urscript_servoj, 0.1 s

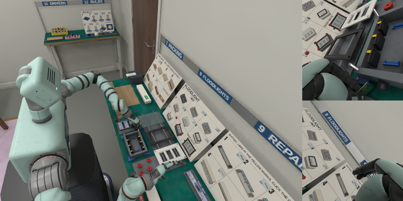R joints 9 69 -16 133 -6 -49 87, 506 -294 172, 76 0 -64, 63 17 75, 81, tips 13 -10 103, 18 89 104, 3 90 105. L joints 65 59 -75 119 56 -62 72, 465 114 24, 0 0 -100, -84 54 0, 2, tips 13 -31 105, 18 -45 106, 3 -48 105. Torso joints 225. Base. Camera 268 -573 920, 30 68 -67, 93 -38 4
servoj([0.1487, 1.1963, -0.2840, 2.3140, -0.0966, -0.8512, 1.5129]) # right
rq_move(0) # right
set_thumb([0.013, -0.010, 0.103]) # right
set_index([0.018, 0.089, 0.104]) # right
set_middle([0.003, 0.090, 0.105]) # right
servoj([1.1318, 1.0340, -1.3023, 2.0718, 0.9764, -1.0799, 1.2515]) # left
rq_move(247) # left
set_thumb([0.013, -0.031, 0.105]) # left
set_index([0.018, -0.045, 0.106]) # left
set_middle([0.003, -0.048, 0.105]) # left
set_torso([0.225])
set_base([0.000, 0.000, 0.0000])

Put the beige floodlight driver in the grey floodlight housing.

set_middle([0.003, 0.089, 0.105]) # right
servoj([1.1441, 1.0441, -1.2981, 2.0830, 0.9970, -1.0881, 1.2517]) # left
rq_move(255) # left
set_thumb([0.014, -0.040, 0.103]) # left
set_index([0.017, -0.039, 0.103]) # left
set_middle([0.003, -0.044, 0.104]) # left
